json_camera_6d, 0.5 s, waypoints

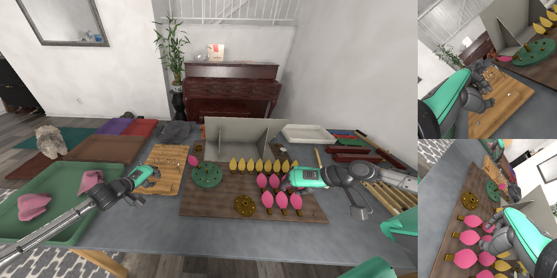R 309 194 523, 8 64 77, -93 -23 28, 18, tips 15 24 124, 15 70 126, 6 43 74, -10 40 66, -22 39 60. L -235 180 614, 13 50 86, -32 84 -44, 15, tips 15 -31 125, 21 -62 126, 4 -62 126, -12 -62 122, -28 -65 109. Base. Camera 594, 2 -80 -59
{"right": {"position": [0.309, 0.194, 0.523], "rotation": [-0.354, 0.737, -0.576, -0.932, -0.228, 0.281], "gripper": 0.018, "thumb": [0.015, 0.024, 0.124], "index": [0.015, 0.070, 0.126], "middle": [0.006, 0.043, 0.074], "ring": [-0.010, 0.040, 0.066], "little": [-0.022, 0.039, 0.060]}, "left": {"position": [-0.235, 0.180, 0.614], "rotation": [0.939, 0.220, -0.265, -0.321, 0.840, -0.438], "gripper": 0.015, "thumb": [0.015, -0.031, 0.125], "index": [0.021, -0.062, 0.126], "middle": [0.004, -0.062, 0.126], "ring": [-0.012, -0.062, 0.122], "little": [-0.028, -0.065, 0.109]}, "base": [0.000, 0.000, 0.000]}

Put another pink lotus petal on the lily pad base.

{"right": {"position": [0.366, 0.253, 0.526], "rotation": [-0.056, 0.783, -0.619, -0.998, -0.043, 0.035], "gripper": 0.018, "thumb": [0.014, 0.023, 0.124], "index": [0.015, 0.069, 0.125], "middle": [0.006, 0.043, 0.074], "ring": [-0.010, 0.041, 0.065], "little": [-0.021, 0.040, 0.059]}, "left": {"position": [-0.235, 0.180, 0.614], "rotation": [0.939, 0.221, -0.265, -0.321, 0.840, -0.438], "gripper": 0.015, "thumb": [0.015, -0.032, 0.125], "index": [0.021, -0.062, 0.126], "middle": [0.004, -0.062, 0.125], "ring": [-0.012, -0.062, 0.122], "little": [-0.028, -0.064, 0.109]}, "base": [0.000, 0.000, 0.000]}
